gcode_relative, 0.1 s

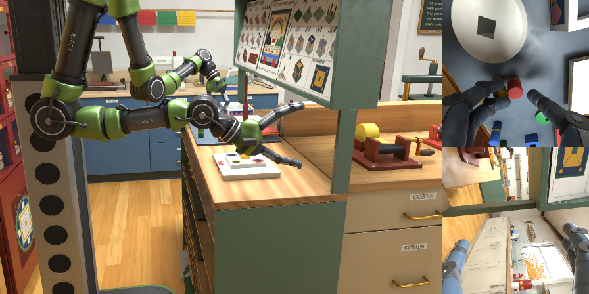R 506 -296 1026, 98 -17 5, -5 1 100, 126, tips 0 -75 146, 12 74 147, -12 74 147. L 438 476 924, -5 -16 -99, 94 -34 0, 27, tips 0 25 146, 12 -25 147, -12 -13 142. Base. Camera 158 -1148 1277, 18 94 -30, 98 -18 1

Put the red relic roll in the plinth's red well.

T2 G91 G1 X0.2 Y0.9 Z-1.1 A0.0 B0.0 C0.0 S22.1
T2 M100 (middle) 0.0 1.6 0.1
